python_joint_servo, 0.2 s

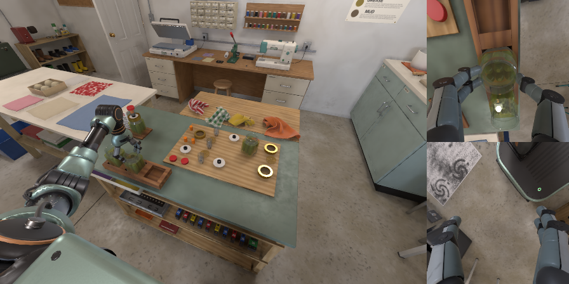R joints -40 8 86 6 -56 -50, 52 -300 639, -18 -4 -98, 61 78 -15, 126, tips 0 -75 146, 12 74 147, -12 74 147. L joints 27 48 65 42 -99 -29, 487 600 987, 0 0 -100, -98 17 0, 56, tips 0 38 145, 12 -35 147, -12 -34 146. Torso joints 822. Base. Camera 129 33 1588, 67 26 -69, 37 -93 0
right.servo_j([-0.706, 0.144, 1.505, 0.098, -0.978, -0.878])
right.gripper.move(0.126)
right.move_thumb(0.000, -0.075, 0.146)
right.move_index(0.012, 0.074, 0.147)
right.move_middle(-0.012, 0.074, 0.147)
left.servo_j([0.471, 0.844, 1.132, 0.739, -1.727, -0.501])
left.gripper.move(0.056)
left.move_thumb(0.000, 0.038, 0.145)
left.move_index(0.012, -0.035, 0.147)
left.move_middle(-0.012, -0.034, 0.146)
torso.move(0.822)
base.move(0.000, 0.000, 0.000)

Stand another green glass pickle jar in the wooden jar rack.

right.servo_j([-0.706, 0.144, 1.504, 0.099, -0.978, -0.878])
left.servo_j([0.471, 0.842, 1.129, 0.736, -1.725, -0.503])
left.gripper.move(0.039)
left.move_thumb(0.000, 0.033, 0.144)
left.move_index(0.012, -0.031, 0.146)
left.move_middle(-0.012, -0.030, 0.146)
